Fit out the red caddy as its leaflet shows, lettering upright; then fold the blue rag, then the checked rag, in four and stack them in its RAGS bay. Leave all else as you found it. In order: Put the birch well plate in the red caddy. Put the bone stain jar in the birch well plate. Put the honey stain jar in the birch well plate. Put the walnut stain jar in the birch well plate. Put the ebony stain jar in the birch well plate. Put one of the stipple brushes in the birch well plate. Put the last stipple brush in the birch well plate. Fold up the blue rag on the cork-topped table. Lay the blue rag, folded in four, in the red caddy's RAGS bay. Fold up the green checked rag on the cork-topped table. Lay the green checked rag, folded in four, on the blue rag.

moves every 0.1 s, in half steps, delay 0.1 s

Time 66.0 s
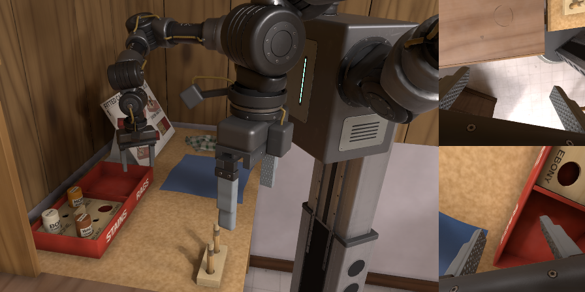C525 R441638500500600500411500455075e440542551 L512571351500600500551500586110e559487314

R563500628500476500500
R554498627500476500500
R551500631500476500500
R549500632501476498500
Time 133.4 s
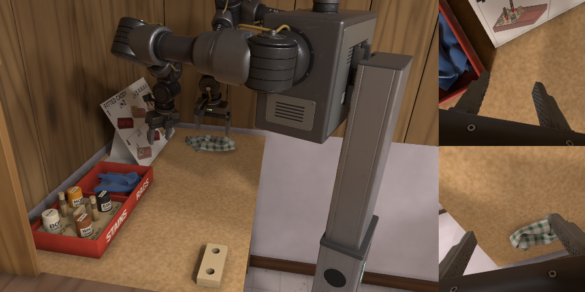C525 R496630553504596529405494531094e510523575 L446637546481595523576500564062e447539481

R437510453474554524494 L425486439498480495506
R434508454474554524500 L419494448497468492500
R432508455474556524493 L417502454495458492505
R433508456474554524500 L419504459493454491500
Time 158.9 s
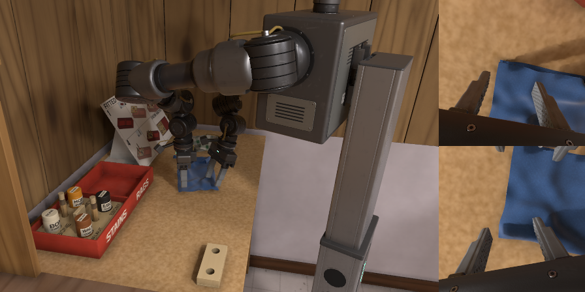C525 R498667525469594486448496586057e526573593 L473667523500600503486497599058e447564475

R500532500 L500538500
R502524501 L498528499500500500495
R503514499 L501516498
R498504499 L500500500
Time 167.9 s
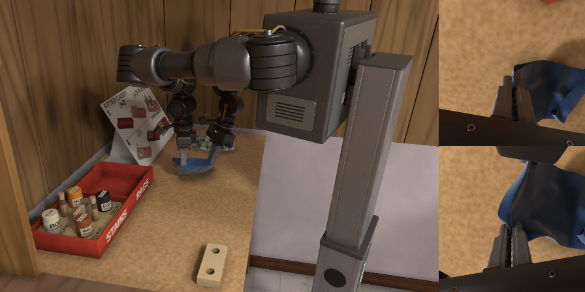C525 R496651533469594485448497585004e526560600 L472652531499600504486496599003e448555480

R493414502494500504500 L494414498517498511500e477434476
R491396501492500505500 L491396496520500514500e476422472
R487388500492502505500 L487386500518502513500
R485388501494506504500 L485384501515504510500
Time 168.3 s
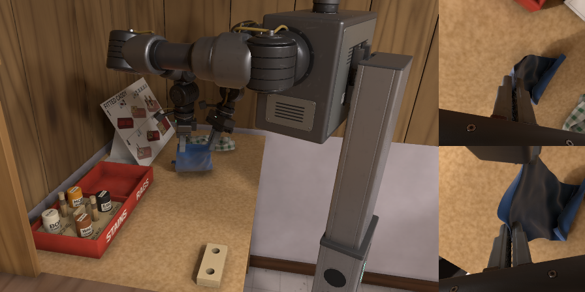C525 R495635533466592481448498586004e527548603 L470635530492598515486484598003e443543475

R480390497496508505500e497398492 L478388500511506506500
R474390495496510505500 L474388501507510503500
R469388491496512505500 L470388501506512502500e496414460
R467388492498512506500 L465388502506512502500e507396460
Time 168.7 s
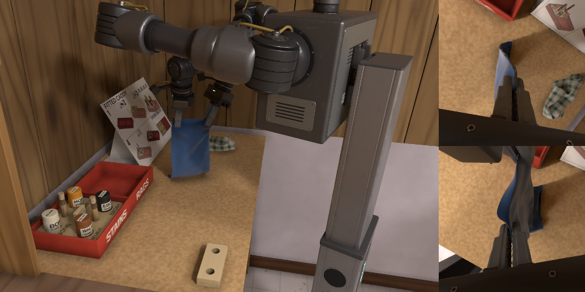C525 R491612533462590480453500588004e528528603 L466612531488596524491474596003e440527468

R456398492498512506500 L456396505506512502500e505410453
R443410493498512506500 L445408505506512502500e501438447
R427430496499512504500 L428430505504512501500
R417454494499510504500 L418456503502510501500
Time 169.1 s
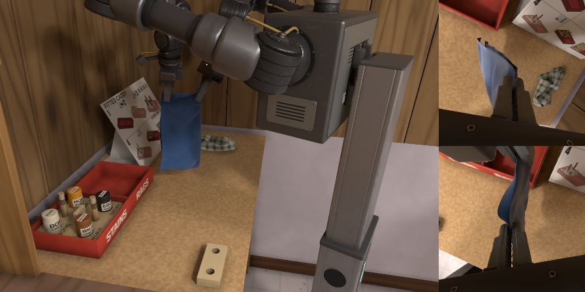C525 R482590531456588482461500592004e529510599 L457590531488595529500471596003e441509458

R408476495499510504500 L409476504500508500500
R407490497499508502500 L406488505500508500500
R408496500499508502500 L409496504500508500500
R409498498499508504500e469508463 L409496504501508503500
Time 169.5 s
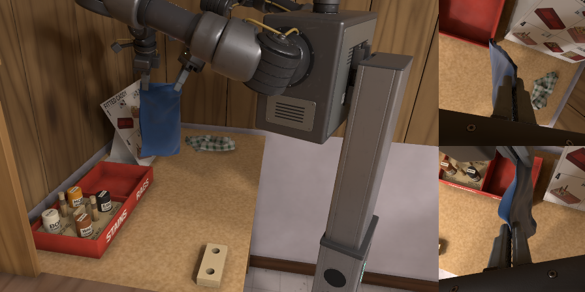C525 R463583530454587484468500595004e524508593 L439583532491595530506471595003e439508451

R409498498499508504500 L409498502501506503500
R407498497500506504500 L409498502501506503500
R407500497500506504500 L409498504500508500500
R409500498500508504500 L409498504500508500500
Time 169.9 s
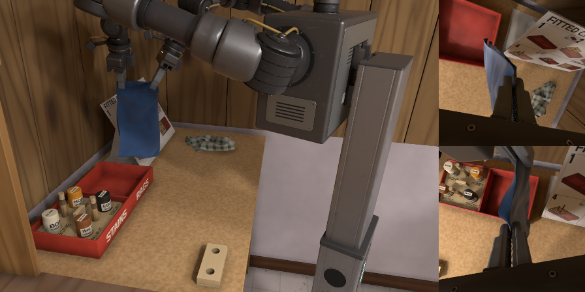C525 R445583530452586486473500596004e518510584 L421583532492595531511470595003e439510451

R423500499499508504500 L422498503501506503500
R441500499 L439498503501504503500
R468500499501502503500 L469498503
L491498501
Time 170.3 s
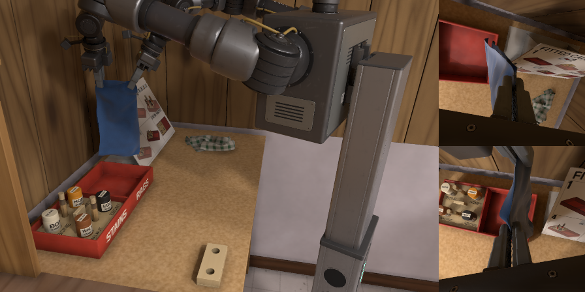C525 R428583529450586488477501597004e512514575 L404583533494595531516470594003e440511457

hold
R502500501
hold
hold
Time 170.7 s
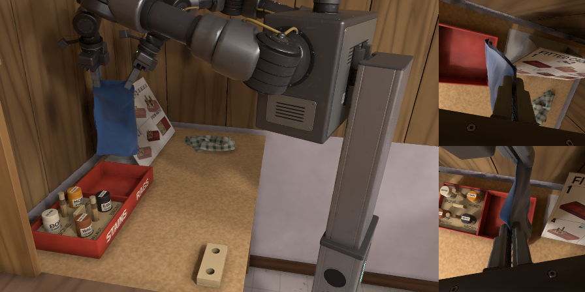C525 R427582529449585488477500597004e511514573 L403582533493595531516470594003e440512458

hold
L500500500
hold
hold
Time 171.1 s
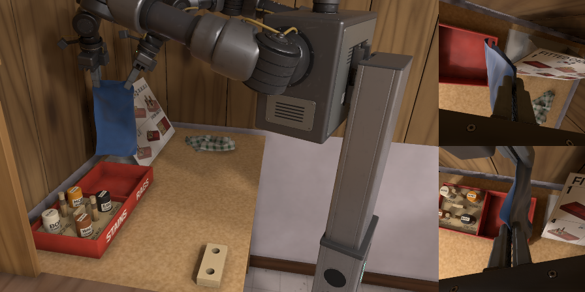C525 R427583529449585488477500597004e511514573 L402583533493595531516470594003e440512458

hold
hold
R504524500e499508504 L503524499500502500500
R508548497499500502500e496524509 L508548497
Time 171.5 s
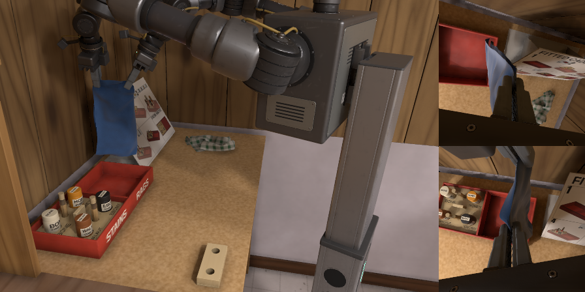C525 R427583529449585488477500597004e511514573 L403583533493595531516470594003e440512458

R511564493e497538514 L510564495
R509566493499500502500e496542511 L508566495
R508562490499500504500e493540506 L506564489
R505556487 L504556484
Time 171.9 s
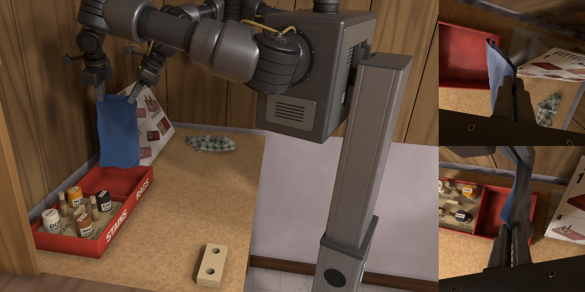C525 R429596528448585488477500597004e510521575 L405596532494595531516470594003e438518456

R501552479499500504500 L501550479
R497548473499500504500 L498548476
R497546469499500504500 L495546468
R494546466500500506500 L492548465
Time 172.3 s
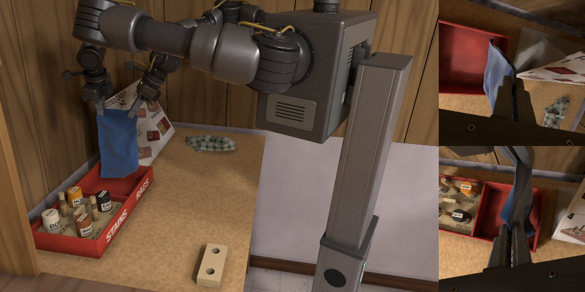C525 R429607524446583487477500597004e508529574 L404607528493595531516470594003e435525452

R492548459499500508500 L490548458
R490548453497500507500 L492548454
R489548449497500507500e486538463 L491548452
R489552449499500508500 L489552449
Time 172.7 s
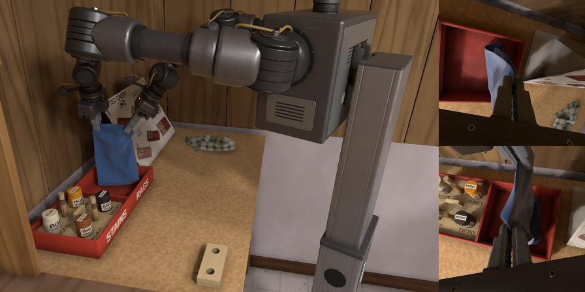C525 R426617515442580486477500597004e506538569 L403617519493595531516470594003e433530445

R491556450499500508500 L489556449
R491558452498500510500 L489560451
R491560452496500509500 L490562453
R490562453497500507500 L490562453
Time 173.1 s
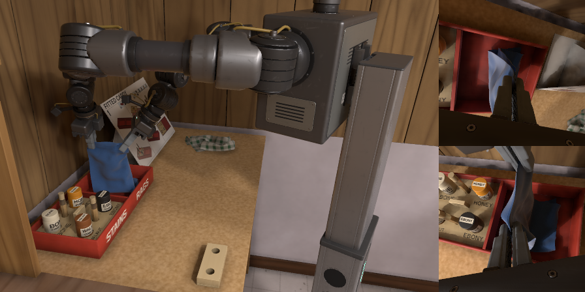C525 R424629504437576486477500597004e504548560 L400629508494595531516470594003e431537437

R492562454498500506500e504568456 L490562453
R492562454500500506500e511578459 L489562455
R493554461500500506500e512570464 L491554460
R495542473e511554470 L494542470
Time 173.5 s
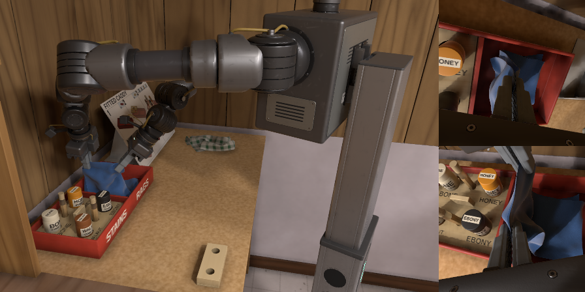C525 R422642495434574485478500597004e504562551 L398642499494595531516470594003e431545431

R497524484e510532485 L497524484
R500508496499500502500
hold
R501498503
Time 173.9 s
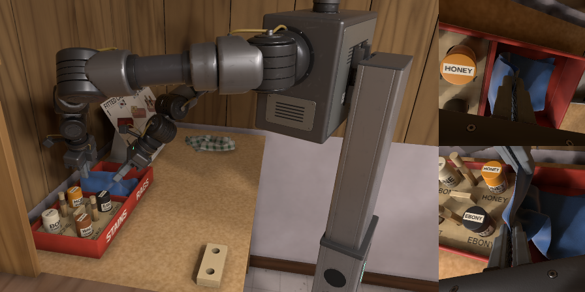C525 R421646492433573485477500597004e506569547 L397646496493595531516470594003e431549429

hold
hold
hold
R500498500
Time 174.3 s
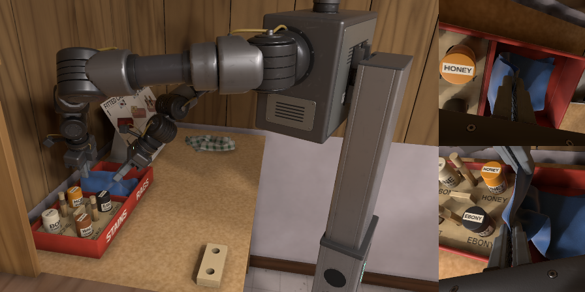C525 R421646492433572485477500597004e506569547 L397646496493595531516470594003e431549429

hold
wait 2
R505508521501500496500 L504508523
R507518543500500494500 L508518546
R511528562502500490500 L511530562
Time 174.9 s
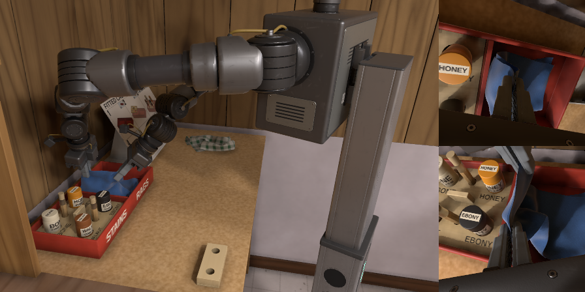C525 R422647494434574485478499597004e506569548 L398647499494595531516470594003e431549430

R513534567502500488500 L511536566
R512540564504500484500e503502516 L510538564
R511542556503500480500 L509540555
R509542544504500478500 L508542546
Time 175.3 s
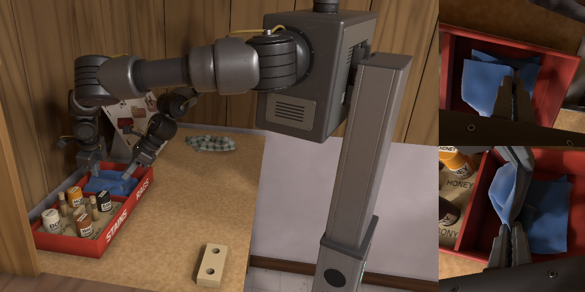C525 R424654508441580486478500597004e507571554 L400654512494595531516470594003e433555444

R510542542506500479500 L509544540
R507540537504500482500 L507540537
R507534533503500486500 L507534533
R506530528504500489500 L506528528
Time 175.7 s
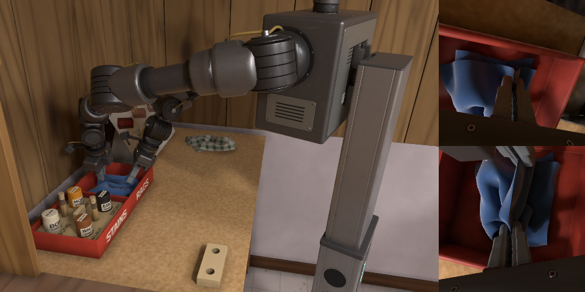C525 R426663516453587489477500597004e507573550 L402663520494595531516470594003e438563455

R506524524504500491500 L504524523
R504514512 L501516513
R502506505501500498514 L500506504500500500515
hold
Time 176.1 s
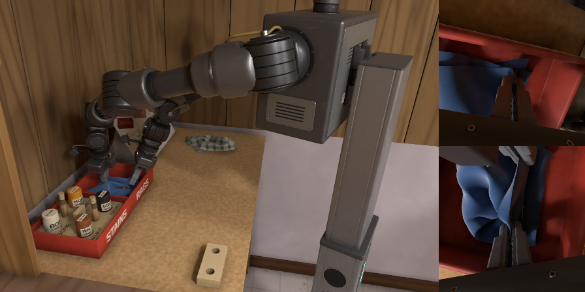C525 R426667520457590490477500597004e508575545 L402667524494595531516470594003e442568462

R500502500
hold
R499498502 L500498500
R502492511 L503492510
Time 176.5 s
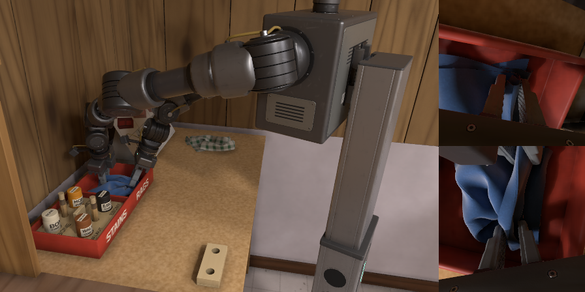C525 R426667520458590490477500597018e508575545 L402667524494595531516470594018e442568462

R505484526 L505486521
R506478534 L506482530
R507474533 L505480527
R507458520 L504470523
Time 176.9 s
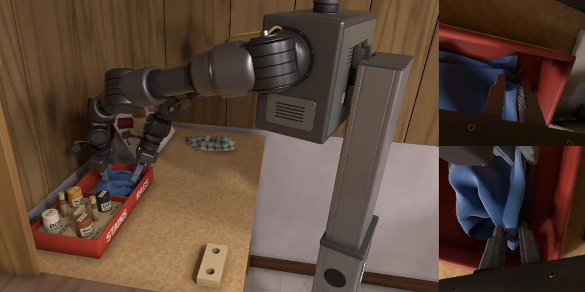C525 R427664525457590490477500597018e508573552 L403665528494595531516470594018e443567465

R510442508e495454547 L502460511
R516426502 L502448505
R528424504501500498511 L504438501500500500506
R555432514502498494500 L510436497496502500500e481444482
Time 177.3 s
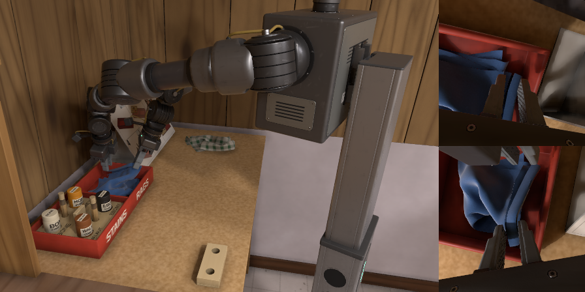C525 R430651527457590490477500597018e507564562 L403656531494595531516470594018e441561465

R584444525502494490522 L514436492490504503522e485438490
R611454533502492488500 L521440484484508503500
R625460537503490486512e537458589 L526444476477512504521
R628466535503490486500e540462581 L531454469473514505500
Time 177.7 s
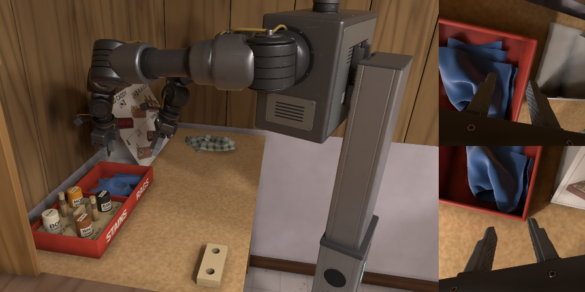C525 R448640532463592490474499596050e512555579 L407643528493597524520478595048e438549462

R618468534503492486505e538462570 L534458466471514504514
R595476527502494490500 L530466471475512503500
R568484519501496492500 L521474478480510503500
R537492510 L511486487
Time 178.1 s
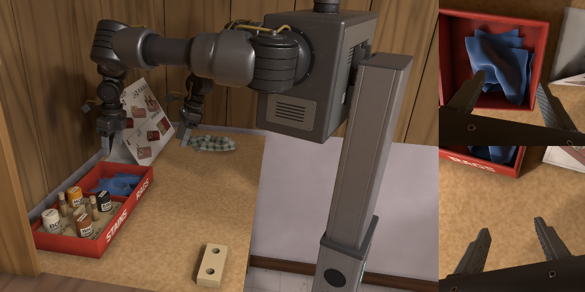C525 R470634539470595490468500595060e519548594 L413635522491599507530496595069e438539466

R512498502501498496500 L504496495
hold
R499502497
hold
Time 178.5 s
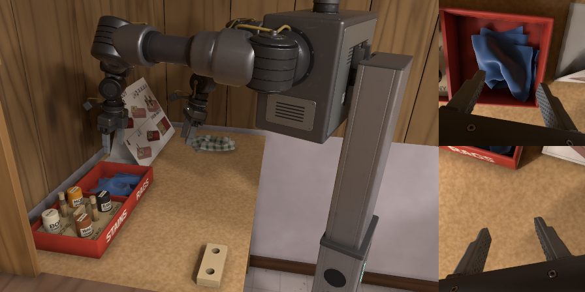C525 R473633539472596491467500595060e521547596 L414634521491599504531499595069e439537467

hold
hold
R502500501 L502500501
L502500501
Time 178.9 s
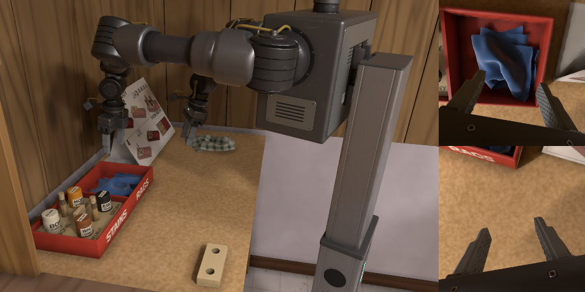C525 R473633539472596491467500595060e521547596 L414634521491599504531500595069e439537467

hold
hold
R502500501
hold
L504508495498500499485
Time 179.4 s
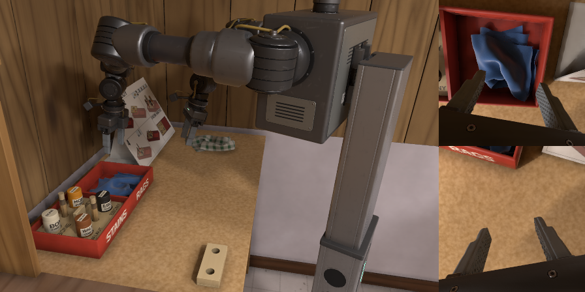C525 R473633539472596491467500595060e521547596 L414634522491599504531499595069e439537467

L510526485499498497500
L516546474499496497461
L520560465499496497500
L523568462500496496460
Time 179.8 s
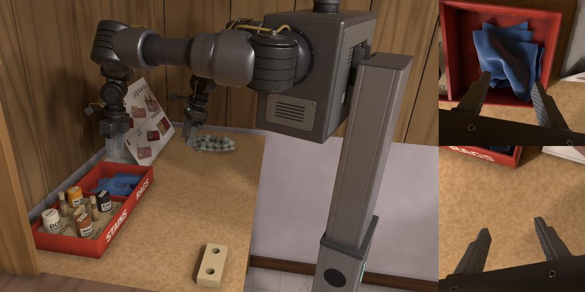C525 R473633540472596491467500595060e521547596 L416639519492600503530500595048e438540465

L524570460500496496500
L521566467500496496481
L513560477
L509558488
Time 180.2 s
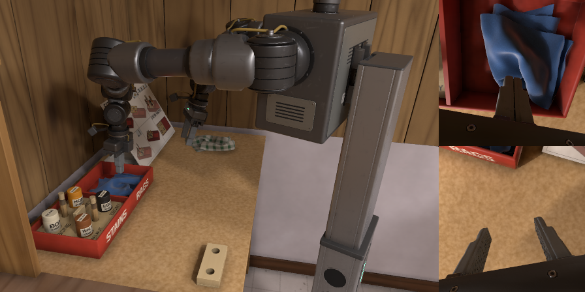C525 R473633539472596491467500595060e521547596 L420653511495600502527500596000e437549460

L504558495
L503550499
L501536498
L501526498
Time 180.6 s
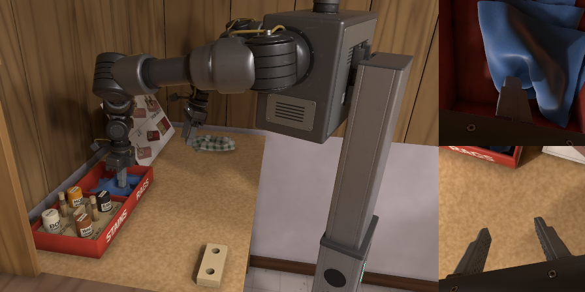C525 R473633539472596491467500595060e521547596 L421664510495600502527500596000e439558461

L500520500
L502514501
hold
R500500500
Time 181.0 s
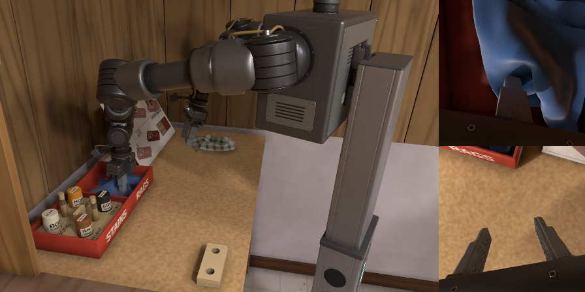C525 R473633539472596491467500595060e521547596 L421669509495600502527500596000e440561462

L500500500
hold
L498500499
L496500494
L491502490
L487502484
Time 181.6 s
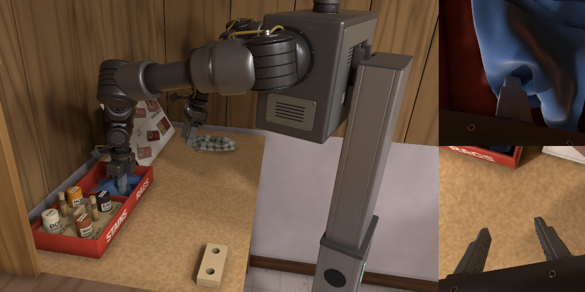C525 R473633539472596491467500595060e521547596 L421669509495600502527500596000e440562462

L486502482
L486500482
L485500484
L485500484
